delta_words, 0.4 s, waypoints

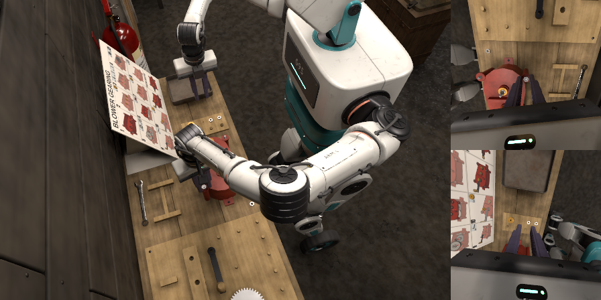R -146 855 764, 0 100 0, 95 0 30, 24. L -133 907 437, 0 100 0, -89 0 -45, 21. Base. Camera 1824, -6 85 53, 100 7 0

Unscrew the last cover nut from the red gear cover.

R right 0 L right 0 cw 25 B500500500
